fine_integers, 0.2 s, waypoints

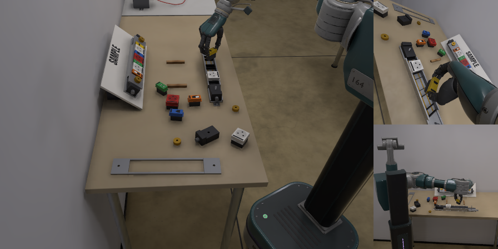R 160 -589 101, 0 1 -100, 98 20 0, 39, tips 15 20 124, 24 74 125, 7 74 125, -10 43 56, -22 41 51. Base. Camera 790 294 744, -36 -61 -70, -87 49 2
16019,-58932,10051,-19806,-24311,-47,3916,1502,2001,12422,2375,7388,12535,654,7445,12520,-1013,4336,5572,-2179,4148,5089,0,0,0

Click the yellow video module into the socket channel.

12972,-64881,9348,-25618,-18265,-27,2456,1804,4991,11523,2282,5895,12239,546,5959,12034,-1027,4366,5550,-2107,4061,5162,8,-5,0
